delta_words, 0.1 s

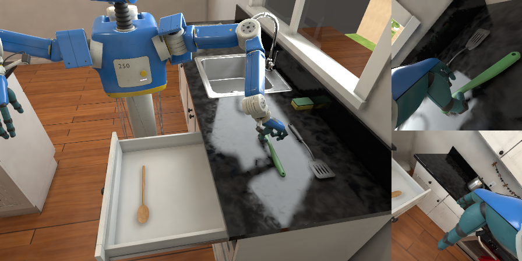R -546 463 568, 0 100 0, 26 0 -96, 96, tips 15 -12 123, 21 106 124, 4 106 125. L 322 725 749, 0 100 0, -99 0 -17, 24, tips 16 -20 106, 16 -74 108, 6 -44 74. Base. Camera 1681, 0 66 75, 100 0 0

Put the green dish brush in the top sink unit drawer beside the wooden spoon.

R right 0 L left 1 down 24 tipaway 0 close 1t500500500i500501500m499500500 B500500500
